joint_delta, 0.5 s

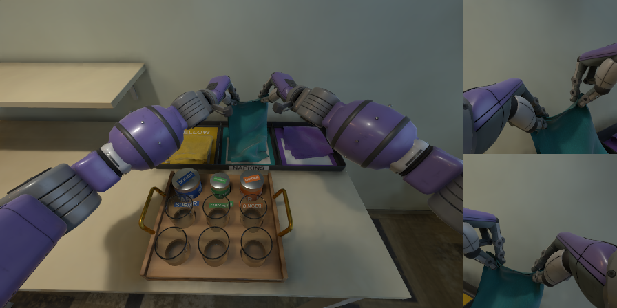R joints 88 36 -64 82 15 -27 70, 733 -103 986, 56 38 -74, 79 3 61, 0, tips 14 37 125, 23 50 125, 7 51 126, -10 43 56. L joints 85 21 -59 75 10 -28 66, 735 -10 976, 53 -44 -72, -79 6 -61, 0, tips 14 -36 125, 24 -47 125, 7 -49 126, -10 -43 56. Torso joints 414. Base. Head 0 46. Camera 173 0 1296, 70 0 -72, 0 -100 0

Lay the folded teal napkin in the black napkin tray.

R488433511358457590496500t502516495i498493498m499492496r500500500 L507440498341453611519500t503482494i499505498m499507496r500501500 B500500500
